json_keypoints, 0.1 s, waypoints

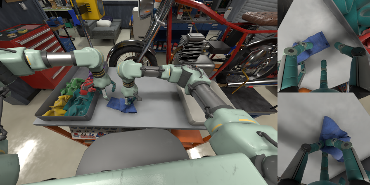R 446 3 934, 0 0 -100, 0 100 0, 5, tips 0 -5 146, 12 6 142, -9 9 147. L 488 144 977, 0 0 -100, 37 93 0, 66, tips 0 41 147, 35 -21 146, -35 -20 147. Base. Head -7 50. Camera 104 -8 1420, 64 -7 -77, -11 -99 0
{"right": {"points": [446.7, 3.2, 1054.1, 446.2, -9.5, 934.1, 446.3, 15.9, 934.1], "thumb": [0.0, -5.2, 146.5], "index": [12.4, 6.0, 142.5], "middle": [-9.0, 9.5, 146.9]}, "left": {"points": [487.4, 144.0, 1097.4, 503.7, 183.9, 977.4, 471.6, 104.0, 977.3], "thumb": [0.0, 41.2, 146.7], "index": [35.4, -20.8, 146.4], "middle": [-35.3, -20.3, 146.9]}, "base": [0.0, 0.0, 0.000], "head": [-0.115, 0.868]}

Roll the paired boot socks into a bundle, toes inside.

{"right": {"points": [446.8, 2.8, 1058.7, 446.3, -23.1, 938.7, 446.4, 29.3, 938.8], "thumb": [0.0, 25.2, 123.3], "index": [-15.7, -9.2, 119.6], "middle": [26.8, -15.6, 111.6]}, "left": {"points": [488.1, 143.5, 1097.4, 504.0, 183.4, 977.4, 471.1, 103.7, 977.5], "thumb": [0.0, 41.3, 146.7], "index": [35.5, -21.0, 146.4], "middle": [-35.5, -20.3, 146.8]}, "base": [-0.4, 0.2, 0.000]}
